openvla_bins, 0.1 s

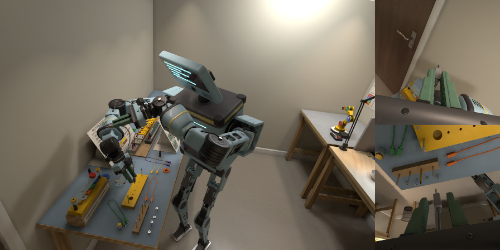R -285 274 1072, 43 84 34, 16 -44 88, 32. L -305 -6 885, -92 37 -13, -36 -68 64, 11. Base. Camera 995, 8 -87 -49

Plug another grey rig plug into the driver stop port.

128 128 128 128 128 128 0 128 128 128 128 128 128 0 128 128 128
